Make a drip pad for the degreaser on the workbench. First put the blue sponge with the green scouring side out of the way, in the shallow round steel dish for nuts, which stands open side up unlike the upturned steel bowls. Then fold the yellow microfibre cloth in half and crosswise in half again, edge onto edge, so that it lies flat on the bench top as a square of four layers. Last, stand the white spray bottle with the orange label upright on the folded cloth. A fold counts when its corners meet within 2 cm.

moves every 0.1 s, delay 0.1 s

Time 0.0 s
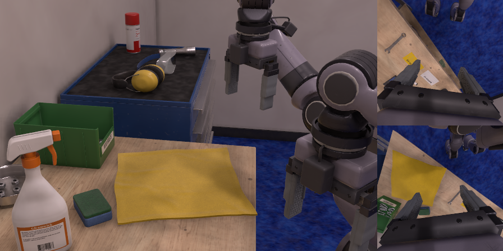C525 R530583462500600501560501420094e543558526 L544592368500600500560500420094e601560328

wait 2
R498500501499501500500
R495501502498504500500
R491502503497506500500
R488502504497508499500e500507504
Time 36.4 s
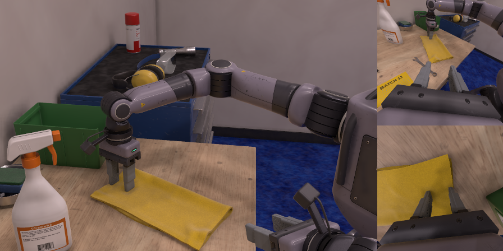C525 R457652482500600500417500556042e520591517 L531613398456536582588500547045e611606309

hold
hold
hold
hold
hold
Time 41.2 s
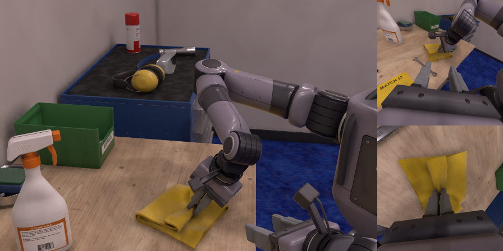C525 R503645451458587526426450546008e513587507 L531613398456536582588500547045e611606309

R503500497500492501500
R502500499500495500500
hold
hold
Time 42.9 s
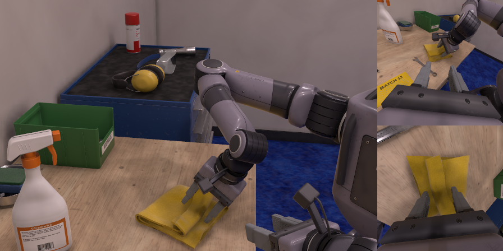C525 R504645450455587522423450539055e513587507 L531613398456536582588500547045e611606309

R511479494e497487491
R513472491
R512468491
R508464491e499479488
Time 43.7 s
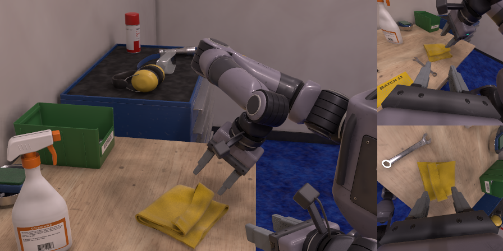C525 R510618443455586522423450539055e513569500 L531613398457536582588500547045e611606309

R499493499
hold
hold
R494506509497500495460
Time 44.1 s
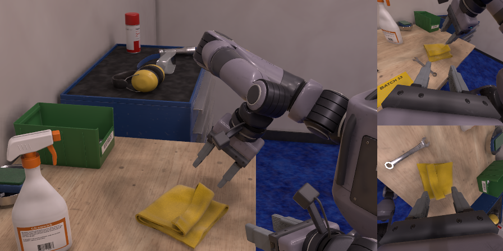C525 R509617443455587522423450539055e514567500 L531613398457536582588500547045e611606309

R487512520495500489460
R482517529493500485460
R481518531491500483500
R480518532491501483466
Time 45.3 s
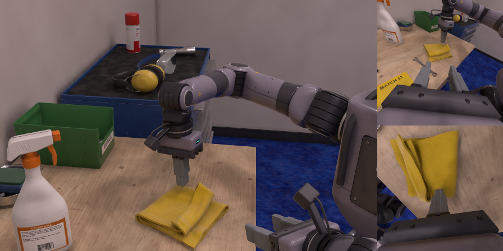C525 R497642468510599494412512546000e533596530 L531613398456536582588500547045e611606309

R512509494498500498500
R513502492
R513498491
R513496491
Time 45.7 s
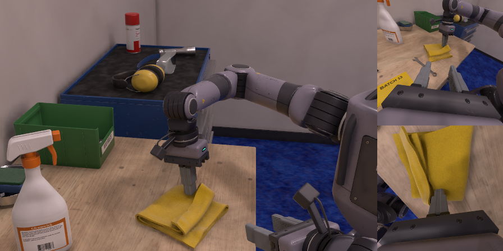C525 R502644465512599492412514546000e533597530 L531613398456536582588500547045e611606309

R513495491
R513495492
R512495492
R513497491
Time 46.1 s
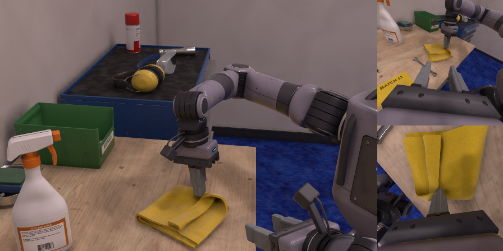C525 R507642461511599492412514546000e533596530 L531613398456536582588500547045e611606309

R513499491
R513501491501500501500
R512502492503500503500
R512503492505500506500
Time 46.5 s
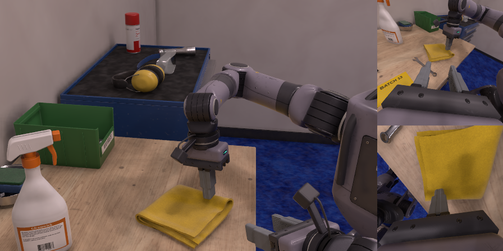C525 R513642457509599494412511546000e531595529 L531613398456536582588500547045e611606309

R510500492505500508518
R506488491504500506500
R501474489502500503539
R498465487e487481486
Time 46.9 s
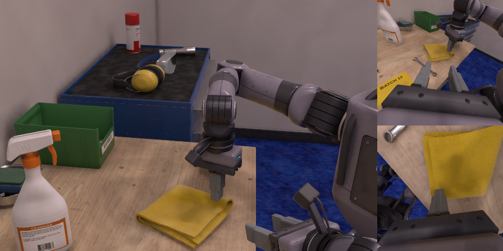C525 R515637454501600500411501546028e526591524 L531613398456536582588500547045e611606309

R497462487500500500527e488477485
R497464488
R497470490
R498482494
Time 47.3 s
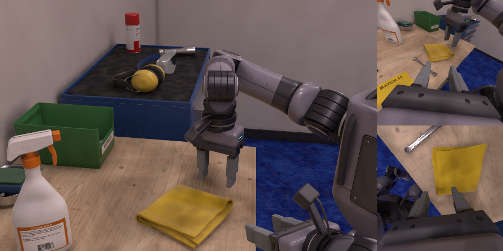C525 R514623448500600500411500546055e522583519 L531613398456536582588500547045e611606309

R499493498
hold
hold
R489495499500502502505
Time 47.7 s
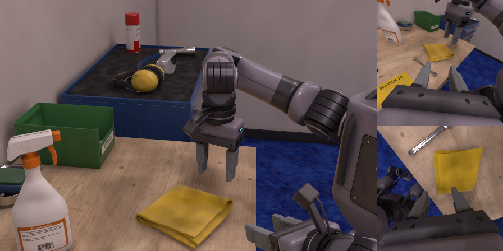C525 R514621448501600500411501546055e521582518 L531613398456536582588500547045e611606309

R476488498499504505500
R464481497498507507500
R457477497498508508508
R453474497498508509500
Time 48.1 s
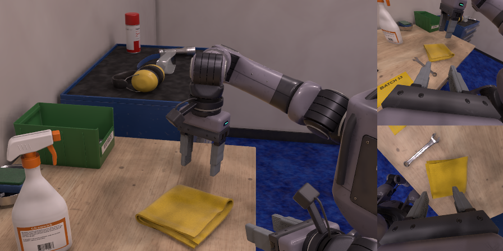C525 R500614447492600498416494554063e520579515 L531613398456536582588500547045e611606309

R451474496498509509504
R451474495498509510500e495483486
R451474494498509510503
R451473493497509510500
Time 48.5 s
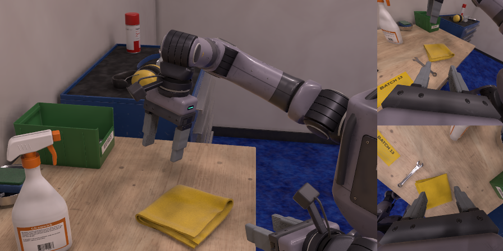C525 R477601444477597497427484566070e518573509 L531613398456536582588500547045e611606309

R451474491496509509500
R451474489492509509500
R451474486488509509500
R451475485486509508500
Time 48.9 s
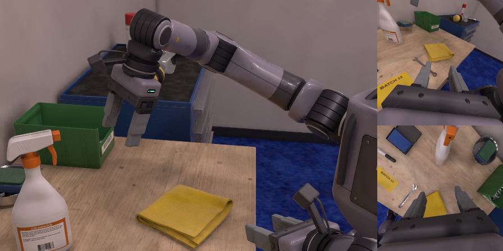C525 R459591440466594490436485576070e515568501 L531613398456536582588500547045e611606309

R452475484486509508500
R452475482486508508500e495490476
R454475482486508508500
R461479484488507507500
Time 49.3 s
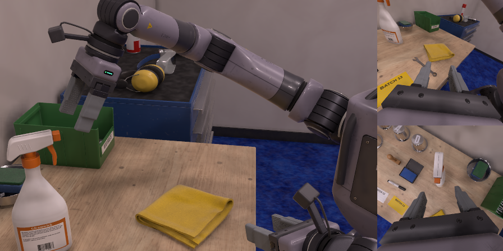C525 R439581433455586477447495585070e512564490 L531613398456536582588500547045e611606309

R470485488491505505500
R483492493495503503500
R494497497498501502500
hold
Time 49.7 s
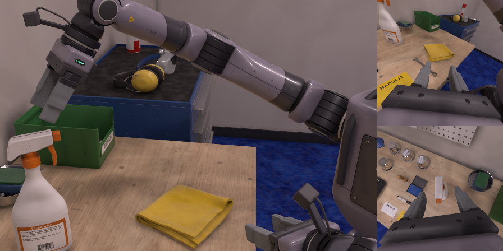C525 R431577430450582473452500588070e511563484 L531613398456536582588500547045e611606309

hold
R496506495500507500500
R493513489499513500500
R490520487500512500500
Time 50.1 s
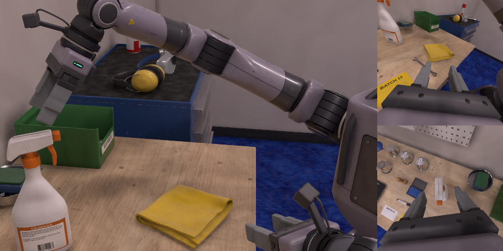C525 R430579428447582477460500592070e510563482 L531613398456536582588500547045e611606309

R489523490500508500500
R488525493500504500500
R488525495
R488525496
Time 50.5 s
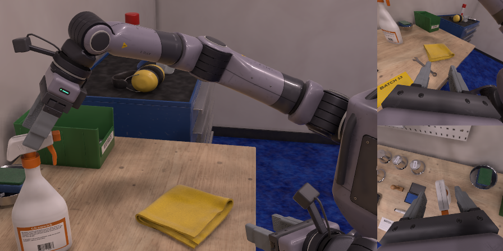C525 R425589425446582481467500594070e508566478 L531613398456536582588500547045e611606309

R490523497
R494515498
hold
hold
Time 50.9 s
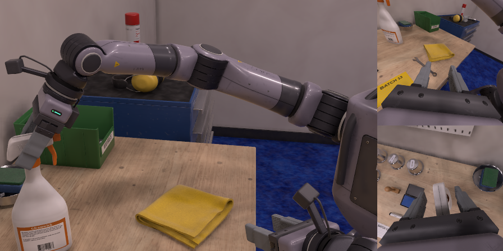C525 R422596424446582481466500594070e507569477 L531613398456536582588500547045e611606309

R500499500500500500460
R500500500500500500460
R500500500500500500460
R500500500500500500460
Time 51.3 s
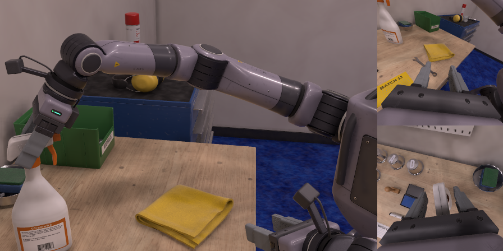C525 R422596424446582481467500594034e507569477 L531613398456536582588500547045e611606309

R500500500500500500466
hold
hold
hold
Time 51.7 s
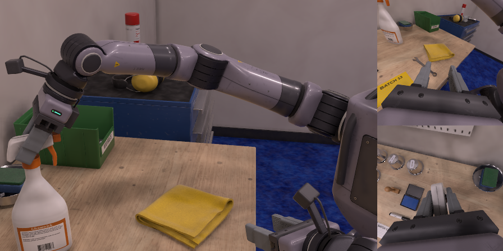C525 R422596424446582481467500594032e507569477 L531613398456536582588500547045e611606309

R500498500
R500489500
R501478499
R502467499
R503463499499500501500
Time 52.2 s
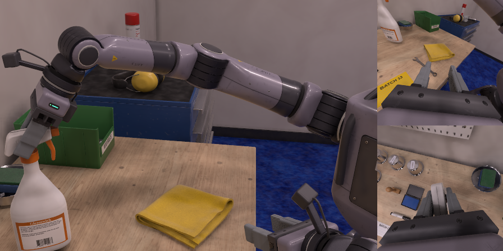C525 R422589424446582481467500594032e508567474 L530613398457536582588500547045e611606309

R501465500
R501471500
R501482500
R501491500
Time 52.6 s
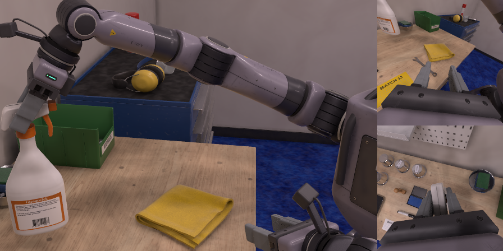C525 R422578424446582481467500594032e510562467 L530613398457536582588500547045e611606309

hold
hold
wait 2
R502497500
R503497500
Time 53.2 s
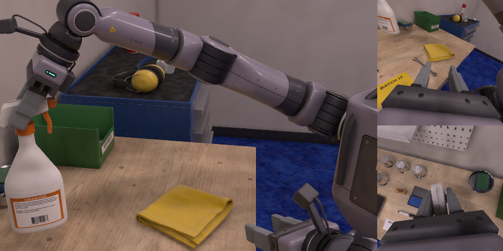C525 R422578424446582481467500594032e510562467 L530613398457536582588500547045e611606309

hold
hold
hold
R511497505500505500500
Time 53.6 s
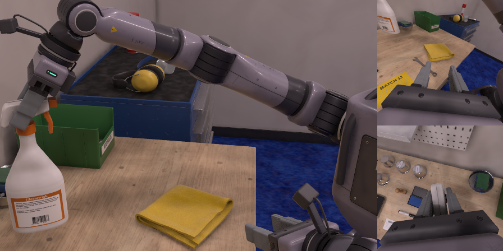C525 R422578424446582481467500594032e510562467 L530613398457536582588500547045e611606309

R523497510500510500500
R534497516500515500500e507492541
R540498518500519500500e510492537
R545498519500521499500e510493532
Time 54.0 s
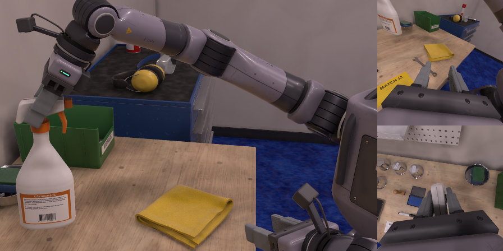C525 R432578428443582490483500599032e512560483 L530613398457536582588500547045e611606309

R547498520500522499500e510494527
R548497521500523499500e510494522
R549498521500523499500e510495518
R549498521500523499500e509495514
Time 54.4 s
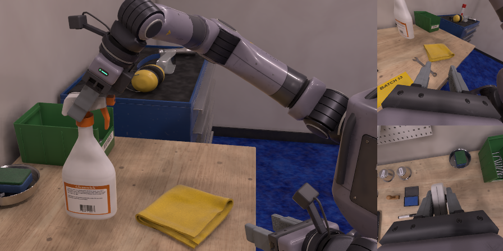C525 R451579437443582509515500599032e516558493 L530613398457536582588500547045e611606309

R550498521500523499500e508495512
R550498521500523499500e510491510
R550498520500524500500e512488509
R550499520501524499500e516482507
